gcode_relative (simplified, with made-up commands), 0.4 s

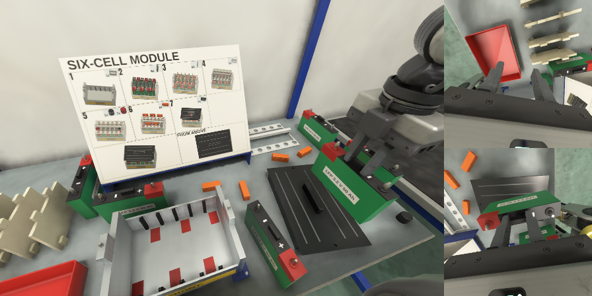R 264 -341 195, 0 0 -100, -100 -1 0, 28. L 320 341 216, 0 0 -100, 89 -45 0, 50. Base. Head -17 43. Camera 120 -24 441, 71 -21 -68, -29 -96 0

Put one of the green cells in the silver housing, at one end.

T1 G91 G1 X5.0 Y87.7 Z28.6 A0.3 B0.0 C-0.1 S0.0
